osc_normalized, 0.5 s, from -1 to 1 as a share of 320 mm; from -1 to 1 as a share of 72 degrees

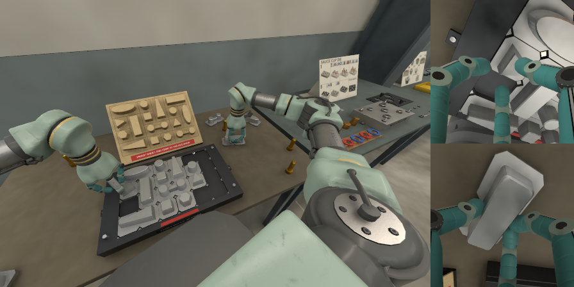R 504 -431 0, 0 0 -100, -88 47 0, 25, tips 0 -30 147, 5 15 140, -6 15 140. L 483 91 59, 1 -1 -100, 78 -63 2, 32, tips 0 24 147, 20 -12 146, -21 -12 146. Base. Camera 95 -48 493, 61 -40 -69, -55 -84 0

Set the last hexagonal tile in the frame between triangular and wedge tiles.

[-0.002, 0.038, 0.119, -0.002, -0.001, 0.014, 0.86, 0.000, 0.000, 0.000, 0.007, 0.004, 0.011, -0.007, 0.003, 0.012, -0.080, 0.371, 0.004, 0.003, 0.003, 0.069, 0.53, 0.000, 0.000, 0.000, 0.000, 0.000, 0.000, 0.000, 0.000, 0.000, 0.000, 0.000, 0.000]
